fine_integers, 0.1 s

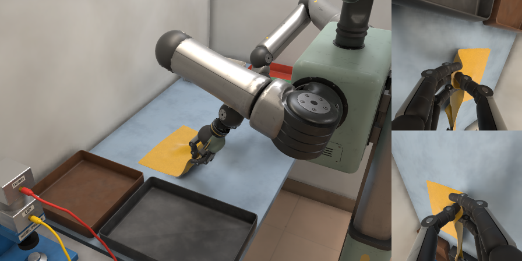R 458 -257 93, 50 1 -86, -86 -1 -50, 0, tips 0 -1 144, 23 -6 144, 0 11 150, -23 -1 144. L 456 -26 92, 50 0 -86, 86 1 50, 0, tips 0 5 145, 23 -1 145, 0 -13 149, -23 4 144. Base. Camera -63 920 933, 40 -72 -56, -88 -48 0
45776,-25696,9259,-19368,19106,-5130,0,0,-130,14352,2303,-550,14419,0,1075,14998,-2303,-123,14399,45643,-2635,9185,19140,19358,5216,0,0,478,14511,2303,-57,14465,0,-1269,14899,-2303,438,14389,0,0,0

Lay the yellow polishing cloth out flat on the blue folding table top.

44351,-25747,7929,-19263,19029,-5214,0,0,732,13850,2303,-580,14402,0,-494,14354,-2303,-166,14377,44308,-2692,7870,19062,19260,5381,0,0,-674,13932,2303,102,14391,0,62,14381,-2303,451,14393,-3,9,3
